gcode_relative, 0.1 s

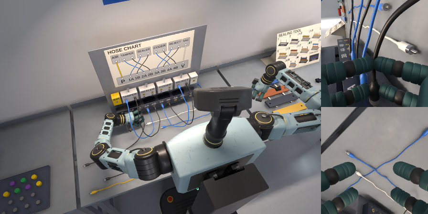R 332 -458 222, 10 12 -99, -77 64 0, 40, tips 19 -28 112, 19 28 113, -19 28 112, -19 -28 113. L 510 160 68, 2 -93 -38, 3 38 -93, 0, tips 19 6 108, 19 -7 108, -19 -12 107, -19 12 108. Base. Camera -203 256 1115, 58 -17 -80, -32 -95 -4

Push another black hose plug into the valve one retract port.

T1 G91 G1 X0.0 Y0.0 Z0.0 A0.0 B0.0 C0.0 S40.5
T2 G91 G1 X2.6 Y-0.5 Z0.5 A0.0 B0.0 C0.0 S0.4
